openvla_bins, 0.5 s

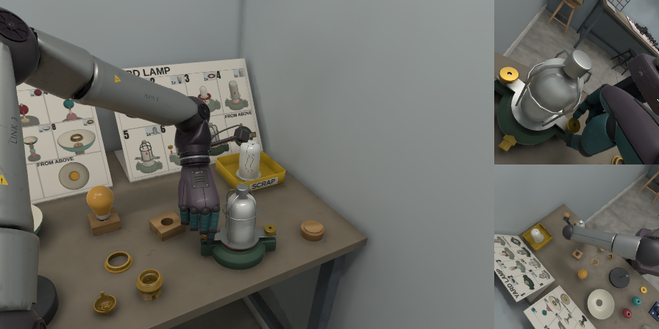R -81 135 749, -6 86 50, 26 50 -83, 14, tips 16 27 125, 15 67 125, 7 45 69, -10 41 62, -21 41 56. Camera 558, 6 -86 -50

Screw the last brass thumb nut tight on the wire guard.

128 128 128 128 128 128 15 113 135 128 142 121 128 128 128 128 128 128 128 128 128 128
